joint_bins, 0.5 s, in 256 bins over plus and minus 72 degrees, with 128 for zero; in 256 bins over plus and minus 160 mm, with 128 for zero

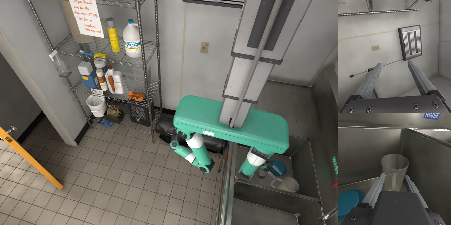R joints 16 -4 79 115 90 -75, 142 -469 786, -34 -84 -41, -93 38 0, 53. L joints 74 -37 137 -71 69 -3, 249 288 1111, 93 5 35, -35 -12 93, 71. Torso joints 284. Base. Camera -672 88 2222, 61 20 -77, 31 -95 0

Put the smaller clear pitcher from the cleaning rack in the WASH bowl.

129 126 175 122 145 86 209 128 128 128 128 128 128 227 128 128 128 128
